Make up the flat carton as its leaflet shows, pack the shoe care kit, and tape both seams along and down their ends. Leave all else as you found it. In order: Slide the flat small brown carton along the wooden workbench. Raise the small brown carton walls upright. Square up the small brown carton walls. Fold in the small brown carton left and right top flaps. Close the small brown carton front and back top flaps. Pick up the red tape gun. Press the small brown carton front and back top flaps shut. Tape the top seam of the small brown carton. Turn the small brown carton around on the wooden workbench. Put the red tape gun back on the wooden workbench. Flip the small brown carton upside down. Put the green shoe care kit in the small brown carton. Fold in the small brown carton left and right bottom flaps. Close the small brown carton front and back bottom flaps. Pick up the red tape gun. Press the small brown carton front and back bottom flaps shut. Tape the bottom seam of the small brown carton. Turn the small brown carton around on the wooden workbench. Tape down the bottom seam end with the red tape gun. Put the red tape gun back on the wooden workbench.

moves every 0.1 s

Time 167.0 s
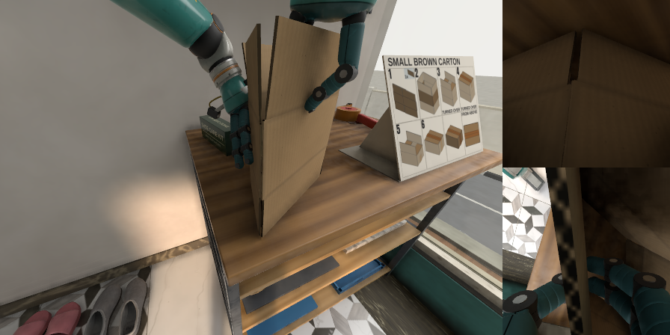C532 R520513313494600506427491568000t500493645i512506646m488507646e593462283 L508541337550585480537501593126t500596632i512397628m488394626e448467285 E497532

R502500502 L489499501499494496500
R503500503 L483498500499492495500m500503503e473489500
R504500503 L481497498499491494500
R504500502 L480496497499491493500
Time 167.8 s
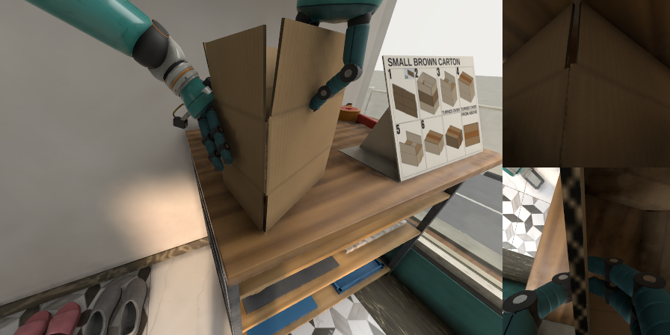C532 R522513315494600506427491568000t500493644i512507646m488507646e594462282 L494539334567574489516500599126t500596632i512397628m488396628e422461283 E497532

R503500502 L480498488499495497500
R503499502 L481497488500496499500
R504500502 L482499487500497500500
R504500502 L483499486500496500500
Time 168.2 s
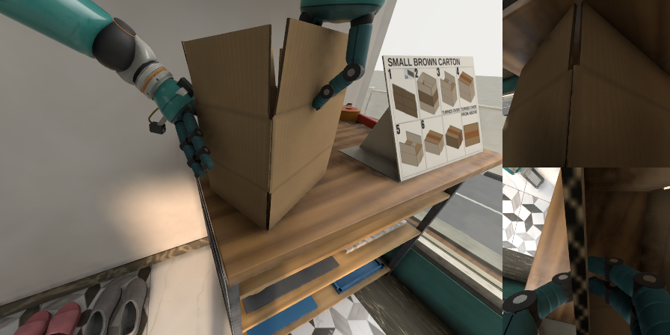C532 R524513316494600506427491568000t500493644i512507646m488507646e595462282 L486538329569572494509500600126t500596632i512397628m488396628e410458279 E497532

R503500502 L485500485500496500500
L491500491
hold
hold
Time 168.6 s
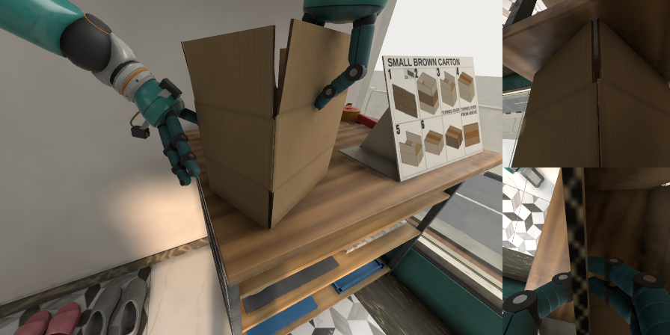C532 R525513317494600506427491568000t500493644i512507646m488507646e596462282 L482538325569572496505500600126t500596632i512397628m488396628e405455276 E497532

L501500500
Rt500519489i500485493m500486493 L499499498
Rt500507497i500495498m500495498 L491497490
Rt500499500i500501500m500501500 L483493483
